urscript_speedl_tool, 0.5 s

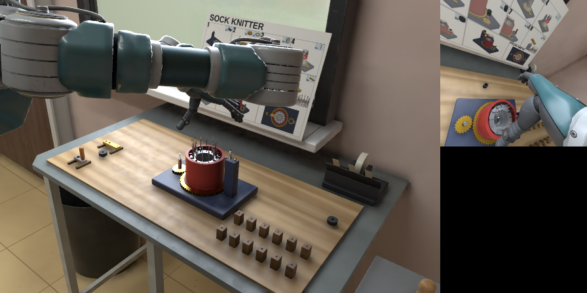R -14 441 925, 4 100 2, 91 -4 40, 96, tips 15 -30 112, 21 123 113, 4 123 114, -13 124 111, -29 119 90. Base. Camera 636, 2 48 88, 100 -4 0

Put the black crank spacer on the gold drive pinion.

speedl(in_tool([0.118, 0.135, 0.173, 0.06, -0.03, 1.02]), a=5)
rq_move(0)
set_thumb([0.000, 0.000, 0.000])
set_index([0.000, 0.000, 0.000])
set_middle([0.000, 0.000, 0.000])
set_ring([0.000, 0.000, 0.000])
set_little([0.000, 0.000, 0.000])
set_base([0.000, 0.000, 0.000])
